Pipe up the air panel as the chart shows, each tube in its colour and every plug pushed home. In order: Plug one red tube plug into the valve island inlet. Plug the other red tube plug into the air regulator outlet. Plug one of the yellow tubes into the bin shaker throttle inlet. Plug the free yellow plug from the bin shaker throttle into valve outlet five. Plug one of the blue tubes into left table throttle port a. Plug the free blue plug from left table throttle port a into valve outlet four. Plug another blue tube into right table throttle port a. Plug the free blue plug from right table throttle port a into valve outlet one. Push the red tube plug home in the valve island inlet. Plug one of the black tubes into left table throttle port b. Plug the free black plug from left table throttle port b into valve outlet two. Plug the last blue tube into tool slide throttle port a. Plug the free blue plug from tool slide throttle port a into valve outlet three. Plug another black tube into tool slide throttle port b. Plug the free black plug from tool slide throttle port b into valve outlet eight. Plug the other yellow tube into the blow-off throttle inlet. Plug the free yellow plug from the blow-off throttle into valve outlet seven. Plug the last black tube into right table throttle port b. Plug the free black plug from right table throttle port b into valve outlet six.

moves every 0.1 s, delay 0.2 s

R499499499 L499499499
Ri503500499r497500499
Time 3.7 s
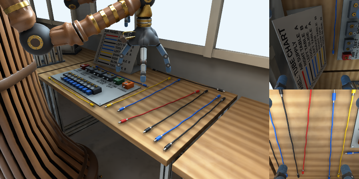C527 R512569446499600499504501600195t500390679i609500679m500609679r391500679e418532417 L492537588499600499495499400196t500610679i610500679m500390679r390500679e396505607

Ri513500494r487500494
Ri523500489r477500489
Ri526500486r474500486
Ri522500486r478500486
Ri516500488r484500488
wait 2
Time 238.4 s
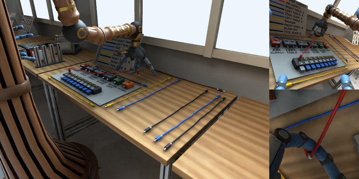C527 R504612545499600499535501594000t500493663i631500669m500507663r368500668e437533467 L337564544598498518504405468196t500610679i610500679m500391679r391500679e287495455

R499508499i498500501m500496497r502500501
R499509499i496500502r504500503
R499509499t500503497i495500503m499495496r505500503
R499508499i494500504r506500503e497500502
R499506499i495500503r504500502
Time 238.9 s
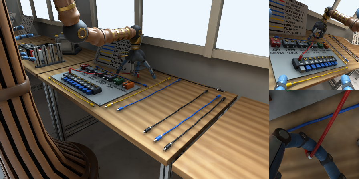C527 R504617545499600499535501594000t500493663i630500669m501507663r370500670e437533468 L337564544598498518504405468196t500610679i610500679m500391679r391500679e287495455

R499503500t500503498i496500502m500495497r504500502
R500501500i497500502r503500502
Ri498500501
Rr502500501
hold
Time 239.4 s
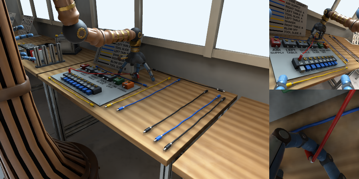C527 R504620545499600499535501594000t500493663i623500674m500507663r377500673e437533469 L337564544598498518504405468196t500610679i610500679m500391679r391500679e287495455

hold
R501499499
R502500500
R503500500
R504499499
R504499499
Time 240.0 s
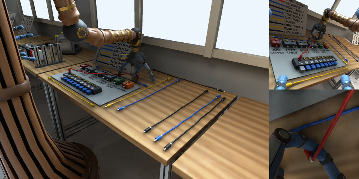C527 R505621545499600499535501594000t500493663i621500674m500507663r379500674e437533469 L337564543598498518504405468196t500610679i610500679m500391679r391500679e287495455

R504500499
R503500499t500502498i502500499m500497497r498500499
R502499499t500502499i505500497m500497498r495500497
R501499499i507500496r493500496
Ri507500496r493500496
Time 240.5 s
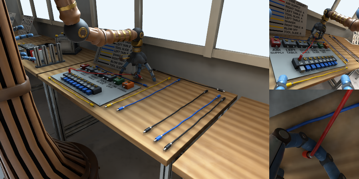C527 R507621545499600499535501594000t500493663i622500674m500507663r378500674e438532470 L337564544598498518504405468196t500610679i610500679m500391679r391500679e287495455

Ri505500497r495500497
Ri503500498r496500498
Rt500502498i502500499
Rt500499499i505500497m500501499r495500497
R500500499t500493500i511500493m500507500r490500492
Rt500489500i513500490m500512500r486500489
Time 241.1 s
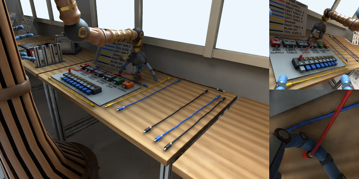C527 R507621545499600499535501594000t500493663i630500669m500507663r369500669e438532470 L337564544598498518504405468196t500610679i610500679m500391679r391500679e287495455

Rt500490500i511500491
hold
hold
Ri505500496
hold
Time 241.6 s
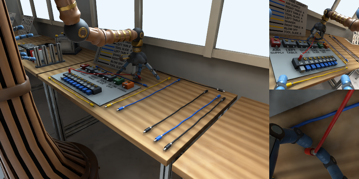C527 R507621545499600499535501594017t500481663i642500661m500518663r355500658e438532470 L337564544598498518504405468196t500610679i610500679m500391679r391500679e287495455

hold
Ri501500499
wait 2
R499500499
hold
R498500499
R497500500
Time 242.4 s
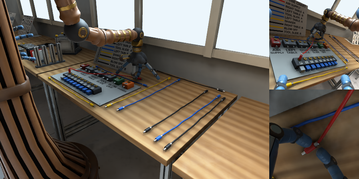C527 R507621545499600499535501594018t500481663i646500658m500519663r355500658e438532470 L337564544598498518504405468196t500610679i610500679m500391679r391500679e287495455

R496501500
R495501500
R495501499
R495500499
R495500499
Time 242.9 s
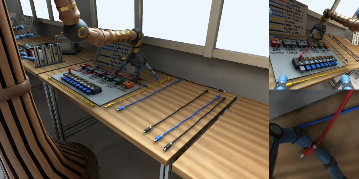C527 R505621545499600499535501594018t500481663i646500658m500519663r355500658e437533469 L337564544598498518504405468196t500610679i610500679m500391679r391500679e287495455

R496500499
hold
hold
hold
R501500501
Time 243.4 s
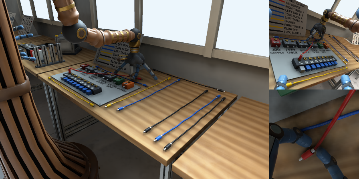C527 R503622545499600499535501594018t500481663i646500658m500519663r355500658e436533468 L337564544598498518504405468196t500610679i610500679m500391679r391500679e287495455

R502500502
R502500503
R502500503
R502501502
R501502501
R500503500
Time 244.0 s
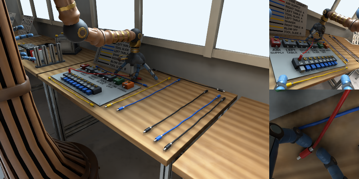C527 R504622546499600499535501594018t500481663i646500658m500519663r355500658e437532470 L337564544598498518504405468196t500610679i610500679m500391679r391500679e287495455

R500503500
R500502499
R500501499
R499501499
hold
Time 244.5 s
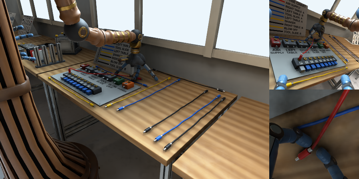C527 R504623547499600499535501594018t500481663i646500658m500519663r355500658e438532471 L337564544598498518504405468196t500610679i610500679m500391679r391500679e287495455

hold
hold
Rt500505500m500495500
R501499499
Rt500505500m500495500
Rt500505500m500495500
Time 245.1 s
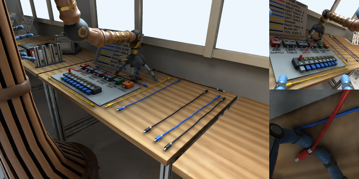C527 R504624547499600499535501594015t500483663i646500658m500517663r355500658e437532471 L337564544598498518504405468196t500610679i610500679m500391679r391500679e287495455

Rt500505500m500495500
Rt500505500m500495500
Rt500505500m500494500
Rt500506499m500493499
Rt500502498m500497498
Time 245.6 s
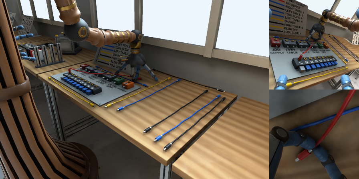C527 R504624547499600499535501594003t500489664i646500658m500512664r355500658e438532471 L337564544598498518504405468196t500610679i610500679m500391679r391500679e287495455

R500500500t500505496i498500502m500493495r502500501
Rt500506495i494500505m500491493r508500506
Ri493500506
R500500499i492500506r508500506
Ri492500506r508500505
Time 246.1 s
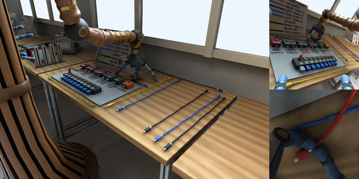C527 R504624547499600499535501594000t500491664i643500661m500510665r359500661e438532471 L337564544598498518504405468196t500610679i610500679m500391679r391500679e287495455

Ri492500506r508500505
Rt500505497i492500505m500493496r506500504
Rt500504497i494500504m500494496r502500502
Ri496500502
Ri496500502m500493495r502500502
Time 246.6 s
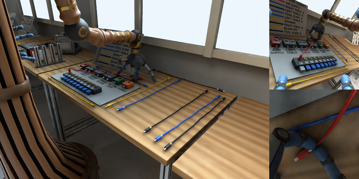C527 R504624547499600499535501594000t500491665i634500667m500510665r367500667e438532471 L337564543598498518504405468196t500610679i610500679m500391679r391500679e287495455

Rt500505496r504500503
Ri495500503m500492494r505500504
Rt500506496i494500504r507500504
Rm500491494r508500505
Ri493500504r507500504
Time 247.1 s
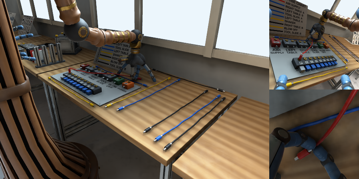C527 R504624547499600499535501594000t500491665i632500668m500510665r368500668e438532471 L337564544598498518504405468196t500610679i610500679m500391679r391500679e287495455

R500501499i492500505r508500505
R500500499i492500505r508500505
R500498499r508500505
R500496499i492500504
R500494499i493500504
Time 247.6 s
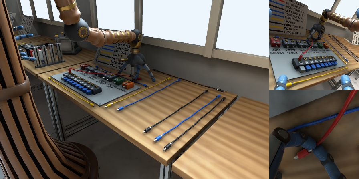C527 R504623547500600499535501594000t500491665i629500670m500510665r372500671e438532471 L337564543598498518504405468196t500610679i610500679m500391679r391500679e287495455

R500492499
R500491499r502500501
R500490499
R499490499
R498489500r501500500
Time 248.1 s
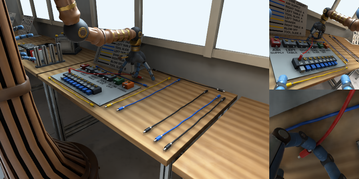C527 R504619547500600499535501594000t500491665i621500674m500510665r378500674e437532470 L337564544598498518504405468196t500610679i610500679m500391679r391500679e287495455

R497488500
R495488499
R495487499
R495487499
R494486500
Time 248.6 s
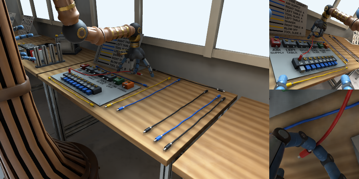C527 R503613547500600499535501594000t500491665i621500675m500510665r379500674e436533469 L337564544598498518504405468196t500610679i610500679m500391679r391500679e287495455

R494485499
R494484499
R493483499
R493484500
R495488500
